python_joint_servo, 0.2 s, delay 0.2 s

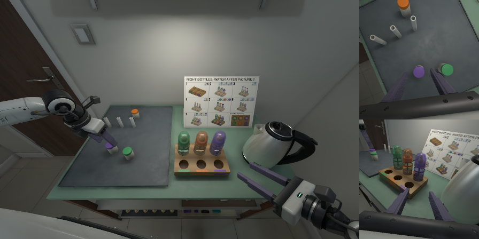R joints 47 87 -94 131 -58 -10 -63, 395 -199 90, 63 61 -47, 69 -72 -1, 63. L joints 102 85 -113 115 -99 70 27, 403 416 95, 17 -1 -99, -7 -100 0, 72. Torso joints 384. Base. Head 12 44. Camera 150 17 557, 70 15 -69, 21 -98 0
right.servo_j([0.815, 1.518, -1.641, 2.282, -1.005, -0.178, -1.107])
right.gripper.move(0.063)
left.servo_j([1.772, 1.492, -1.978, 2.011, -1.728, 1.223, 0.477])
left.gripper.move(0.072)
torso.move(0.384)
base.move(0.000, 0.000, 0.000)
head.move(0.208, 0.768)

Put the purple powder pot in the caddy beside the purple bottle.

right.servo_j([0.815, 1.518, -1.641, 2.281, -1.003, -0.178, -1.108])
left.servo_j([1.763, 1.488, -1.982, 2.007, -1.733, 1.211, 0.478])
head.move(0.206, 0.767)
